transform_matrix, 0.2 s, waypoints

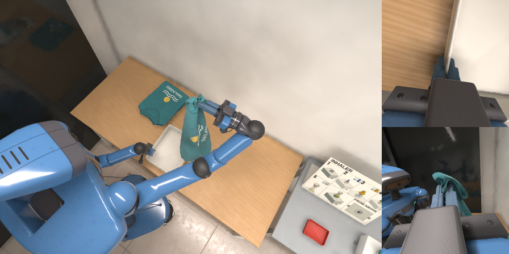R 526 -269 1667, -26 94 23, 97 26 0, 8. L 393 41 849, 30 4 -95, 13 -99 0, 8. Base. Camera 168 -511 2388, 32 27 -91, 63 -78 0
right matrix: 0.057 0.965 -0.255 0.526 -0.223 0.262 0.939 -0.269 0.973 0.004 0.230 1.667; gripper: 0.008
left matrix: 0.944 0.130 0.304 0.393 0.125 -0.992 0.035 0.041 0.306 0.005 -0.952 0.849; gripper: 0.008
base: 0.000 0.000 0.000

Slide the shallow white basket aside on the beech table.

right matrix: 0.057 0.965 -0.256 0.526 -0.224 0.262 0.939 -0.268 0.973 0.004 0.231 1.668; gripper: 0.006
left matrix: 0.946 0.112 0.304 0.375 0.108 -0.994 0.030 0.057 0.306 0.004 -0.952 0.847; gripper: 0.002
